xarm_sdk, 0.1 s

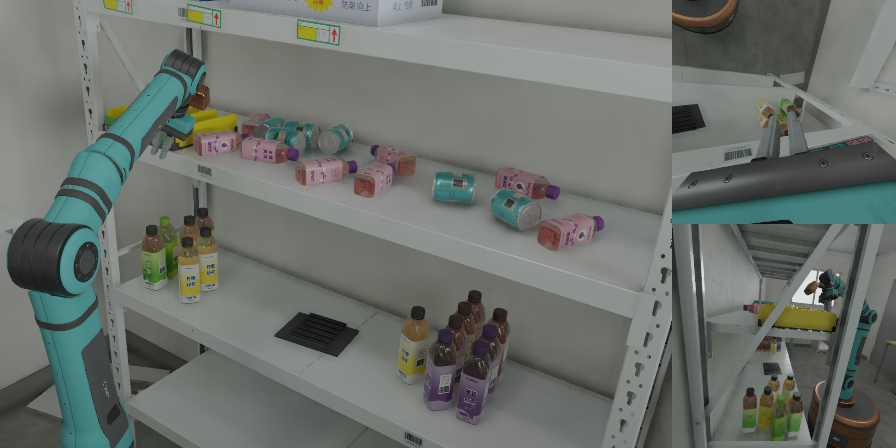R 487 156 553, 9 41 -91, -21 90 39, 12. Base. Camera -764 -799 1043, 85 33 -40, 38 -92 5
arm.set_servo_cartesian([487.2, 156.2, 552.7, 156.7, 9.3, -171.1])
arm.set_gripper_position(91)
base.move(0.0, 0.0, 0.0)

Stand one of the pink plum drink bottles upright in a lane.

arm.set_servo_cartesian([487.6, 155.8, 552.6, 156.6, 9.3, -171.1])
base.move(31.4, -50.0, 0.0)
